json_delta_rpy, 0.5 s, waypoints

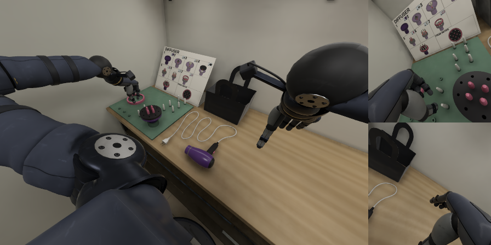R 435 76 235, 0 0 -100, 100 0 0, 96, tips 15 -12 123, 21 106 124, 4 106 125, -13 107 122, -28 104 102. L 269 636 137, 0 -1 -100, -84 -54 0, 9, tips 15 -30 125, 15 -63 126, 7 -44 74, -10 -40 66, -21 -39 59. Base. Head 49 44. Camera 104 62 496, 47 54 -70, 76 -65 0

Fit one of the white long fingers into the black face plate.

{"right": {"position": {"x": 0.1, "y": 0.0, "z": 0.0}}, "left": {"position": {"x": -3.2, "y": 11.9, "z": -60.0}, "rotation": {"roll": 0.1, "pitch": 0.1, "yaw": 1.6}, "grip": 0.10, "thumb": {"thumb_x": -0.2, "thumb_y": 0.2, "thumb_z": 0.0}, "index": {"index_x": 0.1, "index_y": -0.4, "index_z": 0.3}, "middle": {"middle_x": 0.0, "middle_y": 0.0, "middle_z": 0.1}, "ring": {"ring_x": 0.0, "ring_y": 0.0, "ring_z": -0.5}, "little": {"little_x": 0.2, "little_y": 0.0, "little_z": 0.1}}, "base": {"forward": 0.2, "left": 0.0, "turn_left": 0.0}}
